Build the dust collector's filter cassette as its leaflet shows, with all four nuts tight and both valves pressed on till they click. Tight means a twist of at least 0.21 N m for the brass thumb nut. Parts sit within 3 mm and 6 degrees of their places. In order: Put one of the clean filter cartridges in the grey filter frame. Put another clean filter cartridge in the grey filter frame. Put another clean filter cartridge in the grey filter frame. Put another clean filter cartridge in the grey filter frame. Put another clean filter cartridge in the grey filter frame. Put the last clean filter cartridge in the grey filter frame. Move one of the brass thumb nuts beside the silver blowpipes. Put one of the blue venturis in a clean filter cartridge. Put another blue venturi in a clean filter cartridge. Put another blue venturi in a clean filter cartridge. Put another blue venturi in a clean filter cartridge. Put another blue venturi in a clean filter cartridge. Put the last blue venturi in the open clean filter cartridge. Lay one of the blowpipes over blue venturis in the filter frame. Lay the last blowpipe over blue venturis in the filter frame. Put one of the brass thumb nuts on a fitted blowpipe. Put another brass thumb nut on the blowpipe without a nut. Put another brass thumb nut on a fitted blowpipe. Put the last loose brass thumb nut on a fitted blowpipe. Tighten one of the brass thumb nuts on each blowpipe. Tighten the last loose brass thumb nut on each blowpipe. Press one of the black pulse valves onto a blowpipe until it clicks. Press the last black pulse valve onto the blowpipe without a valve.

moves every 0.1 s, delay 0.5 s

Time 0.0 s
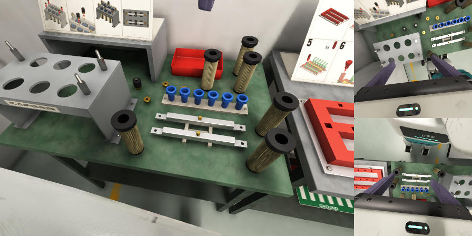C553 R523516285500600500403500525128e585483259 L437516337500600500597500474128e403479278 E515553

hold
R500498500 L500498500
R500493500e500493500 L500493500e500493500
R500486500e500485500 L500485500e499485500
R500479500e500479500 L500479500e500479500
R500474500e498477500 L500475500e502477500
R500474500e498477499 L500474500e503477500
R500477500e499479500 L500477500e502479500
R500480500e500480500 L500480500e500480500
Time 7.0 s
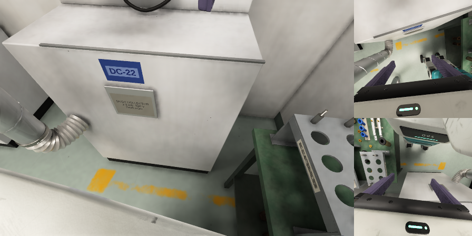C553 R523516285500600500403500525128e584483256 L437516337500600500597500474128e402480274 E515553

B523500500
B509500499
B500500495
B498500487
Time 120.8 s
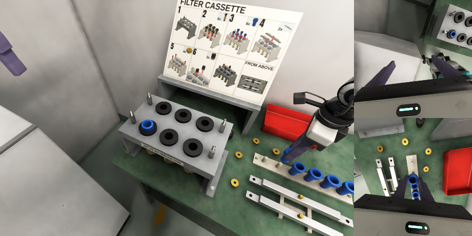C549 R593620314499600501568500574036e631532252 L407547317500600500600500495128e379495250 E503549

R453475503
R452477503e476482526
R450479503e471480527
R449481503e469482526
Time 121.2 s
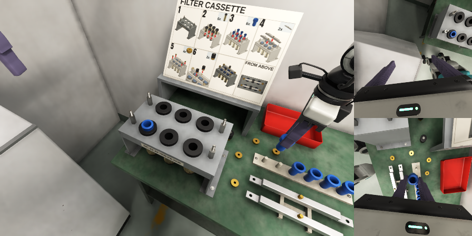C549 R579602315500600500568500574036e628525256 L407547317500600500600500495128e379495249 E503549

R449483503e466485526
R449484504e464486524
R448485503
R448486503
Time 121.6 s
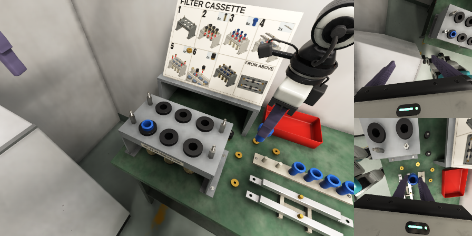C549 R558591316500600500568500574036e619517268 L407547317500600500600500495128e379495249 E503549

R448487503
R447488503
R447491503
R448495504
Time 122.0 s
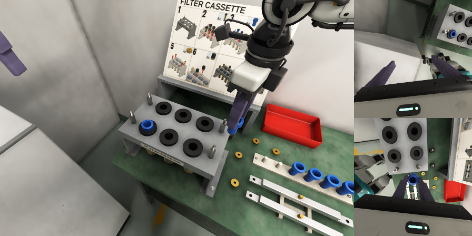C549 R536584317500600500568500574036e603510280 L407547317500600500600500495128e379495249 E503549

R453504503e458500508
R463513502
R479517502
R493517501
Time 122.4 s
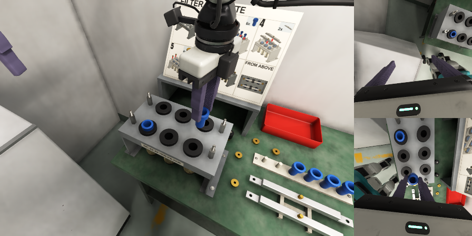C549 R513578318500600500568500574036e584506288 L407547317500600500600500495128e379495249 E503549

R499515500
R501513500
R500507500
R500502500
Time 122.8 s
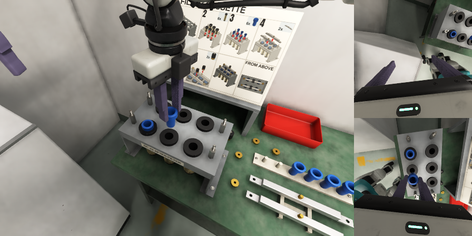C549 R495581319500600500568500574036e565506292 L407547317500600500600500495128e379495249 E503549

hold
hold
hold
hold
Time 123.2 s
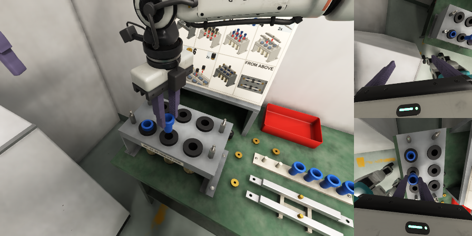C549 R494587320500600500568500574036e564509294 L407547317500600500600500495128e379495249 E503549

R500501500
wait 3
R500511499
R501521499
R501524500
R500522501
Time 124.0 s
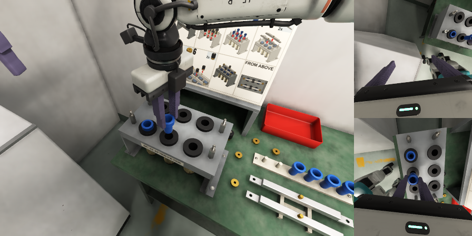C549 R494588320500600500568500574036e564510294 L407547317500600500600500495128e379495249 E503549

R500523500
R500523500500500500514
R500516500
R500507500
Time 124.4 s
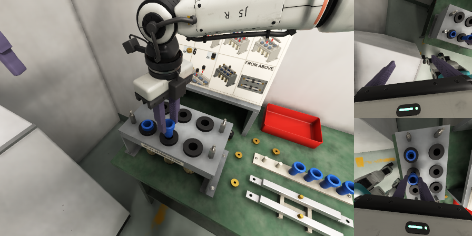C549 R494594319500600500568500574036e564512295 L407547317500600500600500495128e379495249 E503549

R500502500
hold
hold
hold
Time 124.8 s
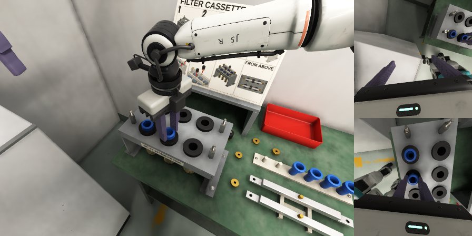C549 R494603319500600500568500574036e563517296 L407547317500600500600500495128e379495249 E503549

hold
R502484500
R505469499500500499500
R518465497499500498500
R534470494498499498506
R547480494497500497500e537486489
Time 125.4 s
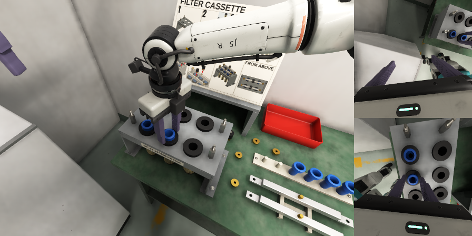C549 R494604319500600500568500574050e563518297 L407547317500600500600500495128e379495249 E503549

R553492493497500497500e540491488
R555500492497500497500
R555505491497500497500
R555508492497500496500
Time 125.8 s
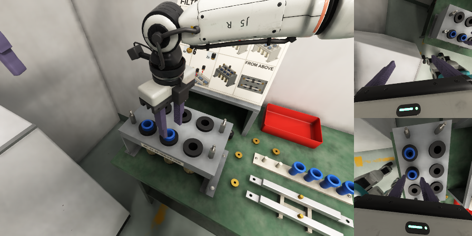C549 R498594319501600499568500574050e567513295 L407547317500600500600500495128e379495250 E503549

R555510492497500496500
R555511492496500496500
R554513492497500497500e532507480
R554514492497500497500e531507478
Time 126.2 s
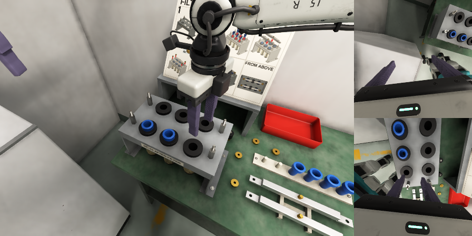C549 R519589316504600496567500574056e585509289 L407547317500600500600500495128e379495249 E503549

R554514493497500496500e529509478
R553515492497500496500e526510478
R553515492497500496500
R553515492497500497500
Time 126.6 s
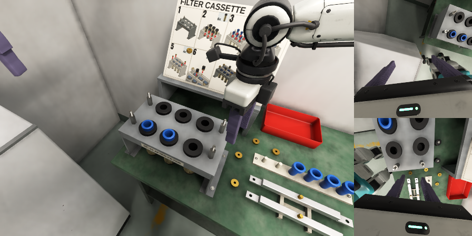C549 R544593312509599492567500574056e602512282 L407547317500600500600500495128e379495249 E503549

R553517492497500497500
R552518493498500496500
R552519493498500496500
R551521493497500496500
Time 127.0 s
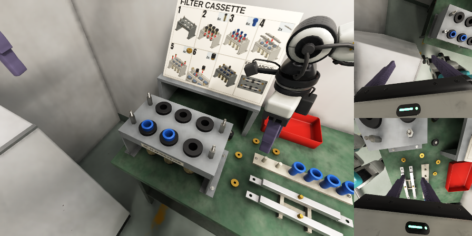C549 R567600309513598488567500574056e615516272 L407547317500600500600500495128e379495249 E503549

R549524493497500497500
R545528494498500497500e509519487
R538531495498500497500e507520490
R523528497499500497500e502516499
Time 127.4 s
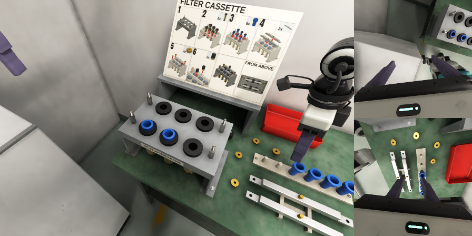C549 R590607305517597484567500574056e625522261 L407547317500600500600500495128e379495249 E503549

R508522499
R501512500
hold
hold
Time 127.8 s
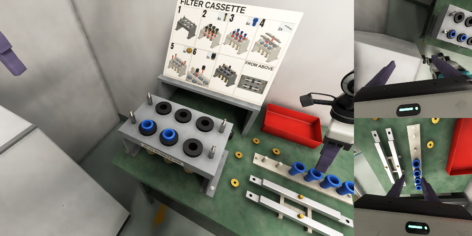C549 R611618302521596479567501574056e630529253 L407547317500600500600500495128e379495249 E503549

hold
hold
R499500501
hold
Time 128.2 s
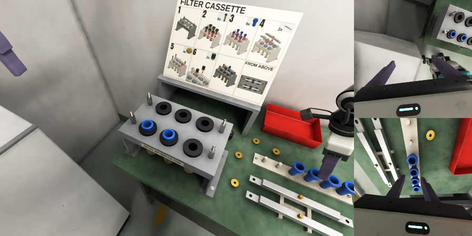C549 R618627301524595478567500574056e631534253 L407547317500600500600500495128e379495249 E503549

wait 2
R500509501
R499518501499500500500
R500521501
R500519501500500500460
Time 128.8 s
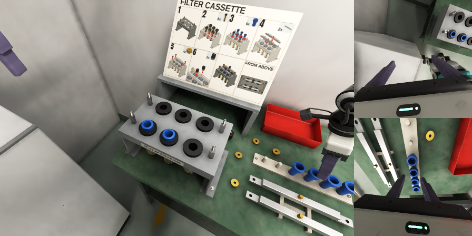C549 R618627302524595479567500574056e631534253 L407547317500600500600500495128e379495249 E503549

R500514500500500500460
R500508500501500500460
R500503500
R500501500500500500460
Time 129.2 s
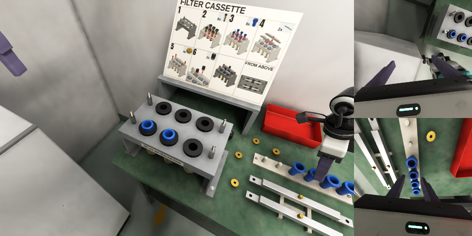C549 R617632302524595478567501574056e630536255 L407547317500600500600500495128e379495249 E503549

R500500500500500500490
R500500500500499500490
R500500500500500500490
R500500500500500500500
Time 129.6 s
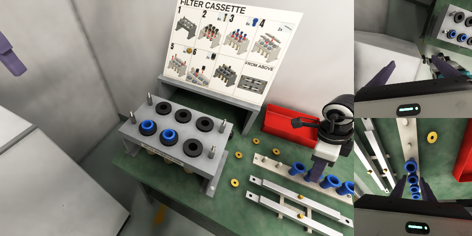C549 R617637302524595478568500574037e629538257 L407547317500600500600500495128e379495249 E503549

hold
hold
hold
R500487500
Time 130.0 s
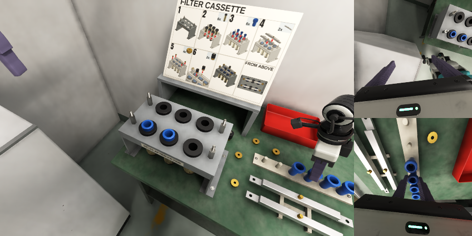C549 R617637302524595478567500574036e629538257 L407547317500600500600500495128e379495249 E503549

R499472500
R497463500
R492460500e501487496
R479461501e498485502
R467463503e494485510
R459466503
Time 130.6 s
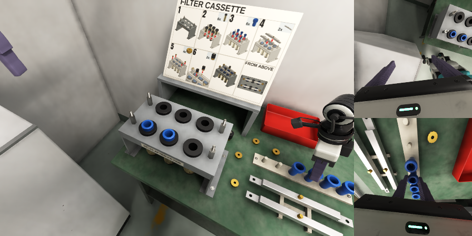C549 R617635302524595478567500574036e629537256 L407547317500600500600500495128e379495249 E503549

R455470504
R454474504
R452476504
R451478503e477485527
